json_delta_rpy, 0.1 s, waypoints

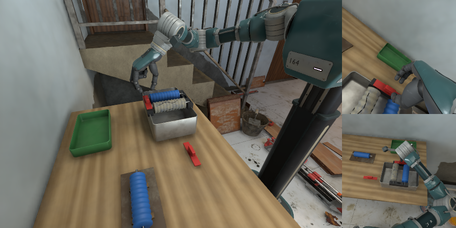R 580 -188 171, 1 1 -100, 100 1 1, 30, tips 15 24 124, 24 70 126, 6 69 125, -10 40 66, -22 39 59. Camera 646 363 432, -23 -79 -57, -96 29 -1

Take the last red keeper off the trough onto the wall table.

{"arm": {"position": {"x": 0.1, "y": 0.3, "z": -15.0}, "grip": 0.29, "thumb": {"thumb_x": 0.0, "thumb_y": 1.0, "thumb_z": 0.0}, "index": {"index_x": 0.0, "index_y": -2.0, "index_z": 0.0}, "middle": {"middle_x": 0.0, "middle_y": -1.0, "middle_z": 0.0}, "ring": {"ring_x": 0.0, "ring_y": 0.0, "ring_z": 0.2}, "little": {"little_x": 0.2, "little_y": 0.1, "little_z": 0.0}}}
